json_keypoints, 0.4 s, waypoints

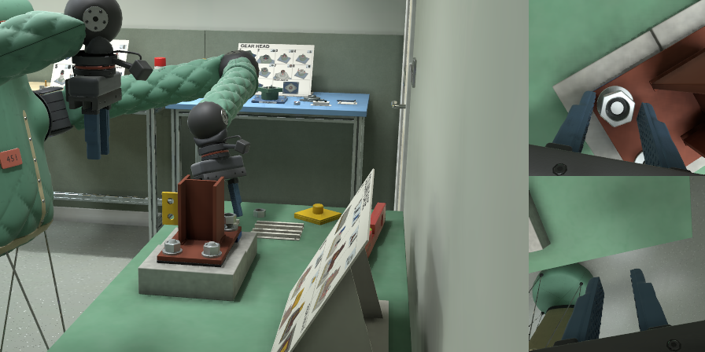R 658 -520 335, 0 0 -100, 14 -99 0, 28. L 723 -77 106, 31 -21 -93, -57 -82 0, 43. Camera 1267 -1611 602, -28 93 -24, 96 29 2
{"right": {"points": [658.3, -520.5, 454.8, 654.8, -496.6, 334.8, 661.6, -544.1, 334.7]}, "left": {"points": [686.1, -52.4, 217.9, 705.0, -103.1, 106.3, 740.5, -51.5, 106.5]}}

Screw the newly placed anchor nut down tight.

{"right": {"points": [658.2, -519.9, 455.0, 654.7, -496.1, 335.0, 661.6, -543.6, 335.0]}, "left": {"points": [685.2, -52.6, 217.4, 706.7, -101.4, 106.0, 739.4, -52.7, 106.4]}}
